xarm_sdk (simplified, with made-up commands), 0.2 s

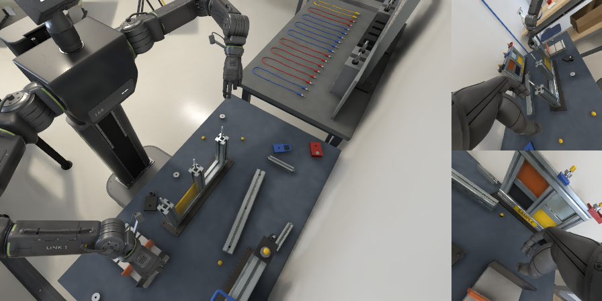R 538 -309 147, -10 1 -100, 99 -4 -10, 19, tips 13 24 105, 20 56 105, 5 55 105, -8 34 56, -18 33 50. L 426 266 343, 0 0 -100, -49 87 0, 54, tips 13 -6 105, 20 -73 105, 6 -73 105, -9 -34 55, -18 -33 50. Base. Camera 752 -269 965, -26 44 -86, 83 55 2
right.set_servo_cartesian([537.5, -309.4, 146.9, -174.4, -0.5, 87.8])
right.set_gripper_position(203)
right.move_thumb(13.1, 23.5, 104.6)
right.move_index(19.9, 55.5, 105.5)
right.move_middle(4.9, 55.2, 105.1)
right.move_ring(-8.2, 34.0, 55.9)
right.move_little(-18.2, 32.9, 49.8)
left.set_servo_cartesian([425.7, 266.0, 342.9, -179.8, 0.2, -150.7])
left.set_gripper_position(573)
left.move_thumb(12.7, -5.7, 104.6)
left.move_index(20.2, -72.7, 105.3)
left.move_middle(5.7, -72.6, 105.4)
left.move_ring(-8.5, -33.8, 55.4)
left.move_little(-18.0, -33.1, 50.1)
base.move(0.0, 0.0, 0.0)

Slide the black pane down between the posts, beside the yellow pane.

right.set_servo_cartesian([524.0, -337.1, 114.3, -179.2, -0.1, 89.3])
right.set_gripper_position(199)
right.move_thumb(13.2, 23.4, 104.6)
right.move_index(19.2, 55.6, 105.7)
right.move_middle(4.4, 55.2, 104.6)
right.move_ring(-9.0, 34.1, 55.4)
right.move_little(-18.0, 33.0, 49.2)
left.set_servo_cartesian([425.9, 265.9, 342.9, -179.9, 0.2, -150.7])
left.set_gripper_position(574)
left.move_thumb(12.5, -5.5, 104.6)
left.move_index(20.2, -71.9, 105.3)
left.move_middle(5.7, -72.2, 105.4)
left.move_little(-17.8, -33.2, 50.1)
